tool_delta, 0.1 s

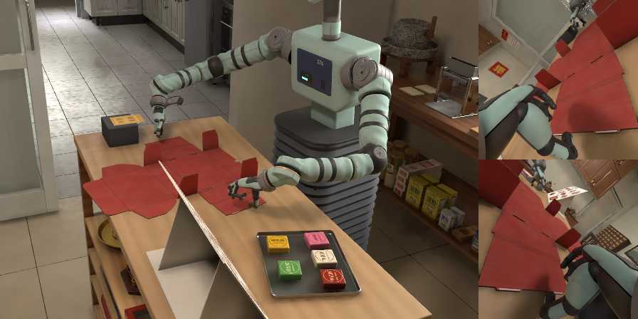R -253 856 1821, 0 97 -24, -2 -24 -97, 28, tips 13 11 91, 13 68 91, 5 36 62. L 45 856 1384, -23 97 8, 91 24 -34, 29, tips 13 -11 91, 13 -67 92, 5 -36 62. Base. Camera 877, 2 46 89, 100 -5 0

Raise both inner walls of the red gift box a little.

R499499516500500500501t500500500i500500500m500500500 L500501516500500500501i500500500m500500499
